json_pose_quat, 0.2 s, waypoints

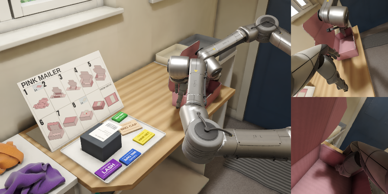R 647 -205 829, 21 -12 -97, 1 -99 13, 3, tips 17 41 132, 19 61 135, 6 60 135, -11 61 131. L 638 121 924, 2 1 -100, -36 93 0, 99, tips 9 6 134, 25 -109 135, 7 -109 136, -11 -109 132. Base. Camera 169 1100 1591, 48 -71 -52, -83 -56 0
{"right": {"position": [0.647, -0.205, 0.829], "rotation": [0.063, 0.993, 0.010, 0.104], "gripper": 0.003, "thumb": [0.017, 0.041, 0.132], "index": [0.019, 0.061, 0.135], "middle": [0.006, 0.060, 0.135], "ring": [-0.011, 0.061, 0.131]}, "left": {"position": [0.638, 0.121, 0.924], "rotation": [0.010, -0.185, 0.983, 0.004], "gripper": 0.099, "thumb": [0.009, 0.006, 0.134], "index": [0.025, -0.109, 0.135], "middle": [0.007, -0.109, 0.136], "ring": [-0.011, -0.109, 0.132]}, "base": [0.000, 0.000, 0.000]}

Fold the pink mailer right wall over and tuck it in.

{"right": {"position": [0.656, -0.194, 0.827], "rotation": [0.063, 0.993, 0.009, 0.103], "gripper": 0.000, "thumb": [0.020, 0.066, 0.121], "index": [0.022, 0.043, 0.127], "middle": [0.006, 0.051, 0.131], "ring": [-0.011, 0.058, 0.130]}, "left": {"position": [0.649, 0.182, 0.919], "rotation": [-0.001, -0.328, 0.945, -0.001], "gripper": 0.098, "thumb": [0.010, 0.006, 0.134], "middle": [0.007, -0.108, 0.136], "ring": [-0.011, -0.109, 0.131]}, "base": [-0.001, 0.000, 0.000]}
